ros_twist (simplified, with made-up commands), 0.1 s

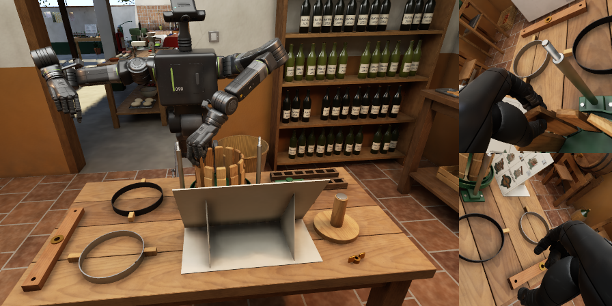R 410 -391 346, 0 0 -100, 76 64 0, 35, tips 14 12 124, 15 81 125, 7 44 74, -10 40 66, -22 39 60. L 541 44 207, 2 -2 -100, -51 86 -2, 6, tips 14 -35 124, 24 -55 126, 7 -56 125, -10 -42 56, -22 -41 51. Base. Camera 1398 84 664, -89 7 -45, 9 100 -2

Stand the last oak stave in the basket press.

right_twist: {linear: {x: 0.000, y: 0.000, z: 0.000}, angular: {x: 0.00, y: 0.00, z: 0.00}}
right_gripper: {position: 0.035}
right_thumb: {thumb_x: 0.000, thumb_y: 0.000, thumb_z: 0.000}
right_index: {index_x: 0.000, index_y: 0.000, index_z: 0.000}
right_middle: {middle_x: 0.000, middle_y: 0.000, middle_z: 0.000}
right_ring: {ring_x: 0.000, ring_y: 0.000, ring_z: 0.000}
right_little: {little_x: 0.000, little_y: 0.000, little_z: 0.000}
left_twist: {linear: {x: -0.003, y: -0.008, z: -0.053}, angular: {x: 0.00, y: 0.00, z: 0.00}}
left_gripper: {position: 0.000}
left_thumb: {thumb_x: 0.000, thumb_y: 0.000, thumb_z: 0.000}
left_index: {index_x: 0.000, index_y: 0.000, index_z: 0.000}
left_middle: {middle_x: 0.000, middle_y: 0.000, middle_z: 0.000}
left_ring: {ring_x: 0.000, ring_y: 0.000, ring_z: 0.000}
left_little: {little_x: 0.000, little_y: 0.000, little_z: 0.000}
cmd_vel: {linear: {x: 0.000, y: 0.000}, angular: {z: 0.00}}
